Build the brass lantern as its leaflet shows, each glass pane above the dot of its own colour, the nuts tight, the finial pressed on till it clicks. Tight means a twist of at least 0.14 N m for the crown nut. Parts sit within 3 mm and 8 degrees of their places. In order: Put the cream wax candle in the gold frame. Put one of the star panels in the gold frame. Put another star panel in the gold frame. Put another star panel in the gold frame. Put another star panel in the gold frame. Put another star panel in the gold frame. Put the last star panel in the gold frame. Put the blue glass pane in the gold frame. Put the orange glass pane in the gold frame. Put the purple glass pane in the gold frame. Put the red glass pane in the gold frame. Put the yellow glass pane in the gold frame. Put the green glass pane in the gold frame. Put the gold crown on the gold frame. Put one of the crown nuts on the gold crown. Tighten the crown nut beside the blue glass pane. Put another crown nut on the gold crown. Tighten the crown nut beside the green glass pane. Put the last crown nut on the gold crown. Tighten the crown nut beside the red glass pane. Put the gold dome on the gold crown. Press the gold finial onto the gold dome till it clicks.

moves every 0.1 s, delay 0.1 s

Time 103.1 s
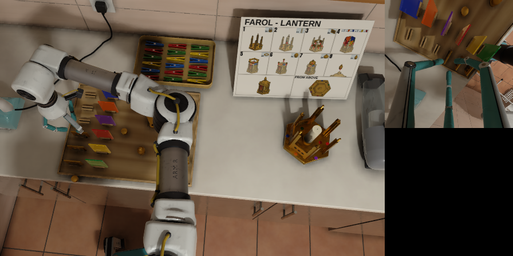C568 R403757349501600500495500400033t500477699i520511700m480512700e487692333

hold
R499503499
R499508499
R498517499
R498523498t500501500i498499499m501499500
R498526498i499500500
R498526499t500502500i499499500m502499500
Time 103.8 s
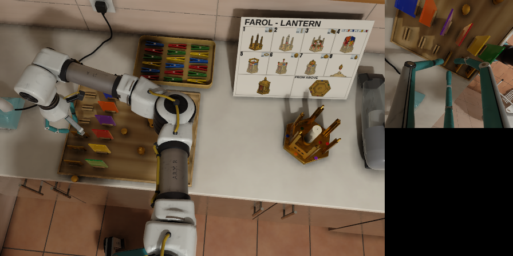C568 R403763348502600500495500400032t500477699i519511700m480511700e486696332

R499524499t500504499i494497498m506497498
R499523499t500501500i499499500m501499500
R499518499
R499514498m498501501
R499508498i501501500
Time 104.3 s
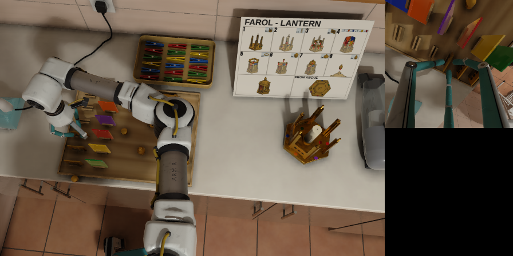C568 R403772349502600500495500400027t500480699i517510700m482510699e486700331

hold
hold
Rt500503500i497498500m502499500
Rt500505500i496497500m504498500
Rt500505500i496497500m504498500
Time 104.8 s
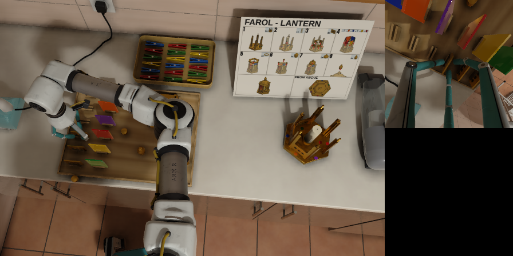C568 R403774348501600500495500400023t500482699i515509700m484509699e486701331

Rt500505500i496498500m504498500
Rt500505500i496498500m504498500
Rt500505500i496498500m504498500
Rt500505500i496498500m504498500
Rt500505500i496498500m504498500
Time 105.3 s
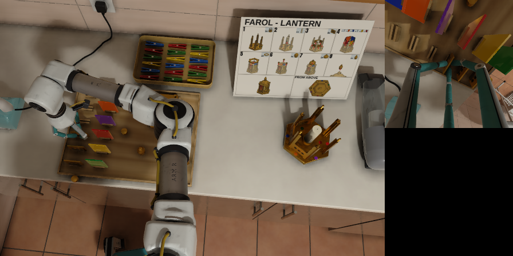C568 R403774348501600500495500400009t500490700i509505699m490506699e486701331

Rt500499500i496498500m504498500
Rt500499500i500499500m504497500
Rm504497500
Rm504497500
Rt500507498i492496497m506496497
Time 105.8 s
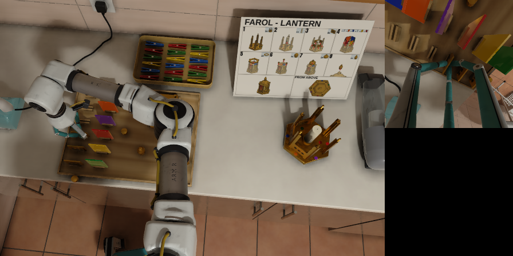C568 R403774348501600500495500400005t500488700i508504700m495503700e486701331

Rt500512496i486492494m511493494
Rt500515494i482490492m516490491
hold
Ri483490493
hold
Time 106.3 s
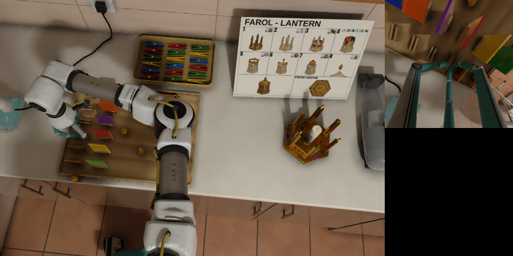C568 R403774348501600500495500400000t500491699i505503699m496503699e486701331

Rt500514495
R499496499
R499491499
R499485499
R499481499
R499477499
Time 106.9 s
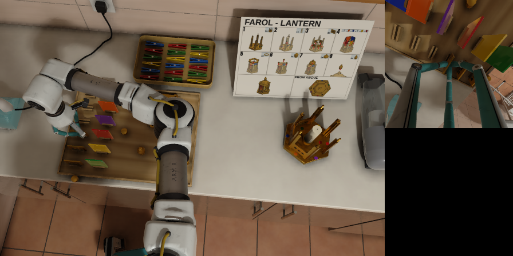C568 R403770349501600500495500400000t500491699i504503699m496503699e486699331

R499472499
R500465499
R500457499
R500453499
R499454498
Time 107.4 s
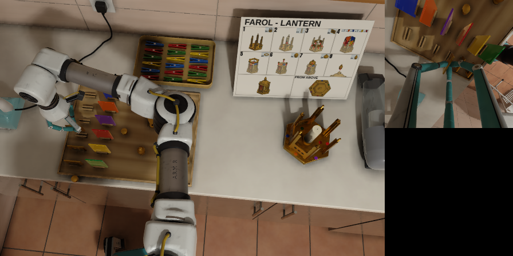C568 R403756349501600500495500400000t500491699i504503699m496503699e487692333

R499462498
R499472498
R499482499
hold
hold
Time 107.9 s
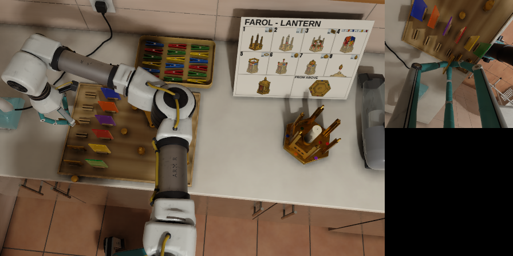C568 R403745349501600500495500400000t500491699i504503699m496503699e486686334

hold
hold
R505498498500502500500
R513498497500505500500
R524496496500509500500
R534496495500513500500
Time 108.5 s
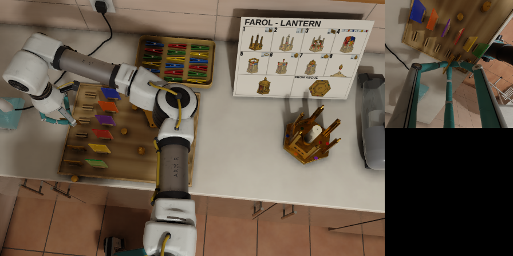C568 R405744348501600500492500400000t500491699i504503699m496503699e487686334

R545494494500517500500
R553494493500521500500
R559493493500523499500
R561492492500524499500
R562491492499524499500
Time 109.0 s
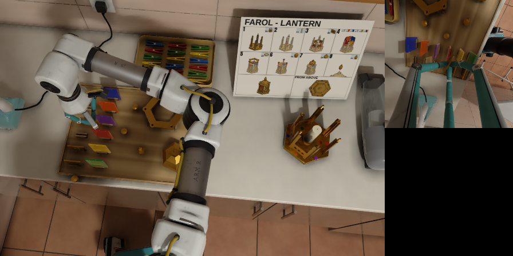C568 R427742346501600500462500407000t500491699i504503699m496503699e511687330

R562491492499524500500
R562492492499524500500
R561493492500524499500
R561493492500525499500
R561493493500525499500
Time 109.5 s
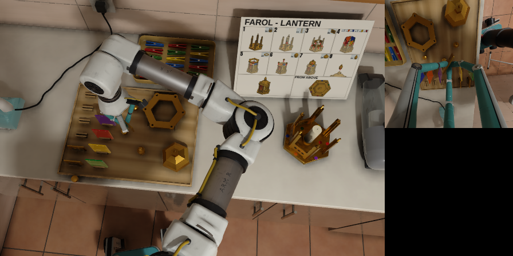C568 R452739343501600499433500426000t500491699i504503699m496503699e535686321

R561492492499524499500
R561493491499524499500
R561492491499524499500
R561492492500524500500
R562492493500524500500
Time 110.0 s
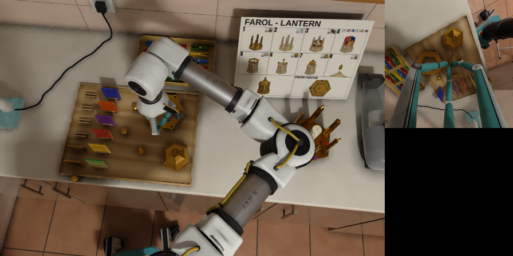C568 R477737341500600499411500454000t500491699i504503699m496503699e555684305

R562492493500524500500
R562492493500524499500i484490492
R561492493500524499500
R561492492500524499500
R561493492500524499500
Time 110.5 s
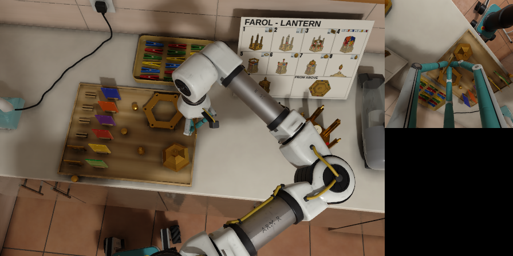C568 R502734339500600499401500488000t500491699i504503699m496503699e570680286

R561493492500524499500
R561492492500525499500
R561492492500525500500
R561492492500524500500
R562492492500524500500
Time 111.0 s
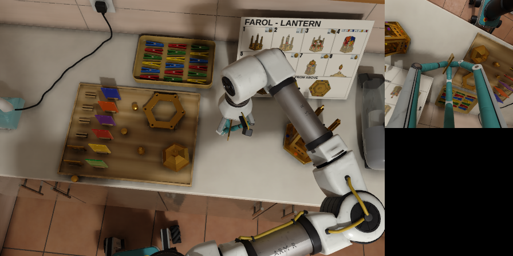C568 R527731338499600498403500523000t500491699i504503699m496503699e579674267

R562492492500524499500
R561492492500524499500
R561492493500524499500e505494471
R562494493500524500500e505496474
R562495493500524500500
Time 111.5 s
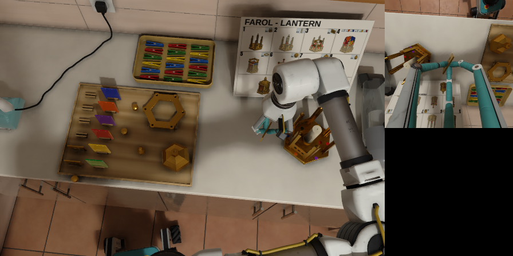C568 R553729338499600498417500555000t500491699i504503699m496503699e582670254

R562497493500524501500
R562499492500524501500
R562500492500524501500
R562500492500524501500
R559500492500523502500
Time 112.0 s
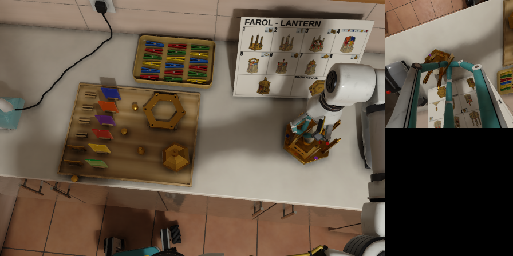C568 R577729337496600499438499578000t500491699i504503699m496503699e582669249

R555501492499522502500
R546503494499519501500
R536507495499515500500
R522514497
R511520497500504499500
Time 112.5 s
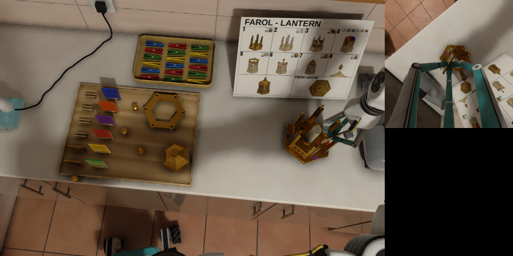C568 R598731337493600499462499593000t500491699i504503699m496503699e582669249

R503520498
R500517498
R499511498
hold
hold
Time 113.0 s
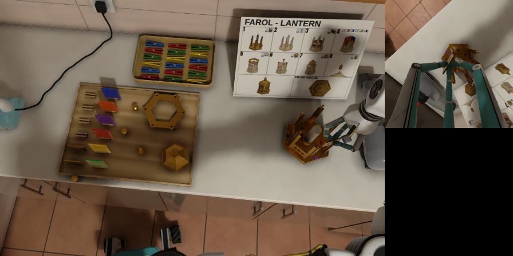C568 R600739336494600499464499593000t500491699i504503699m496503699e582669249

hold
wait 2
R498498499500500501500
hold
R497497499
R498498499
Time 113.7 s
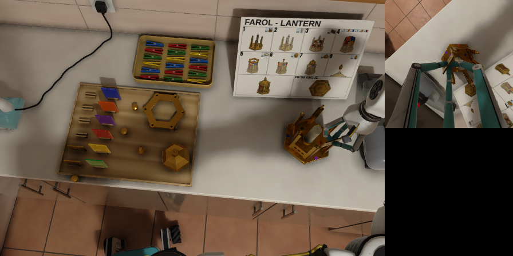C568 R600739336493600499464499593000t500491699i504503699m496503699e582669249

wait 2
R499499500501501501500
R500500501502501502500
R500501501502501502500
R500501500
R499501500
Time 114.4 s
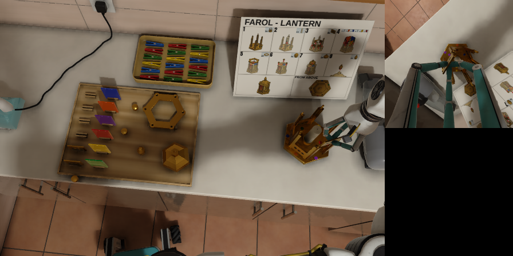C568 R600739337491600500465497594000t500491699i504503699m496503699e582669249

R498501499
R498501499
R498502499
hold
R499501499
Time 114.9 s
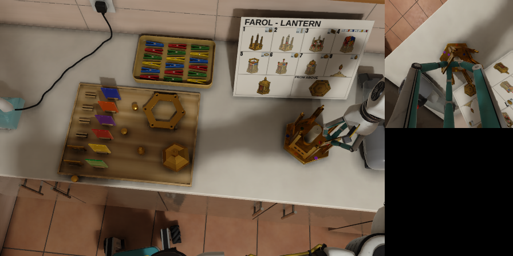C568 R600740337491600501465496594000t500491699i504503699m496503699e582669249

hold
hold
R500499499
R500500499
hold
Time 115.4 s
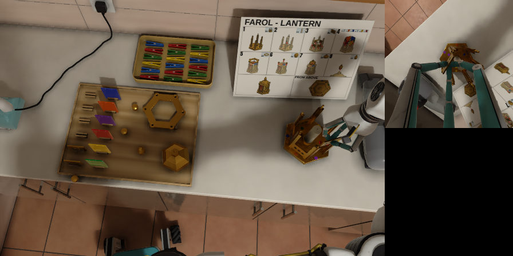C568 R600741338491600500465496594000t500491699i504503699m496503699e582669250

R499501498
R498502498501500498500
R497504498501500497500
R496505498502500496500e501503497
R496505498501500496500
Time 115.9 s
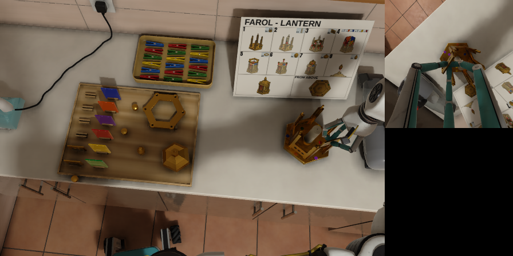C568 R600742338492600501465496594000t500491699i504503699m496503699e582669249

R497505499501500497500
R497505499501500497500
R497504499
R498503498
hold
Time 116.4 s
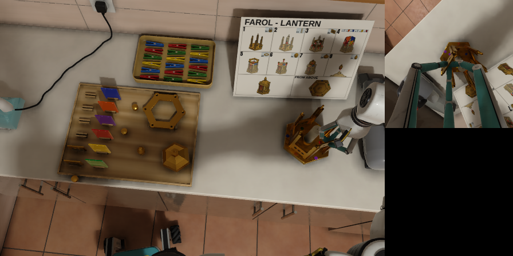C568 R599745337497600502465497593000t500491699i504503699m496503699e583669247

hold
hold
hold
R498500499
R498503499501500499500
R498506499
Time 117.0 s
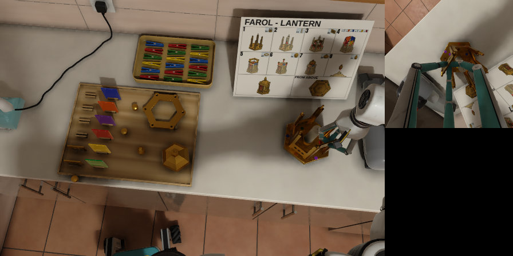C568 R599746337497600503465496594000t500491699i504503699m496503699e583669246

R498507499500500499500
R498508499498500499500
R498510499497500499500
R498511500497500499500
R498512500497500499500
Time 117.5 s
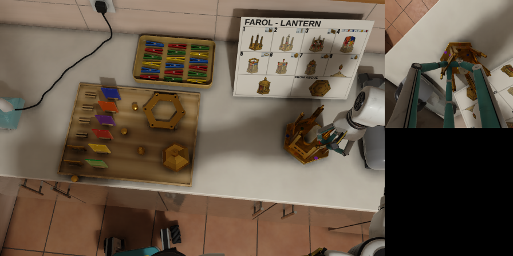C568 R599750337498600501465498594000t500491699i504503699m496503699e583669247

R498512500497500499500
R498514500497500499500
R499514499
R499515499
R499514499
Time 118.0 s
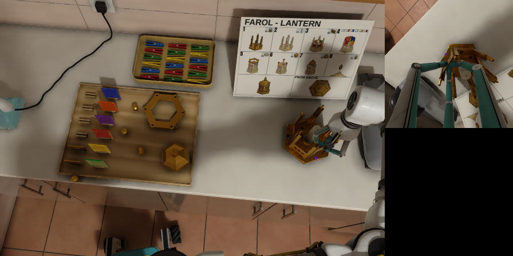C568 R599756337500600497465503594000t500491699i504503699m496503699e582671251

R499515499
R499515499
R499515499
R499514499
R499514499
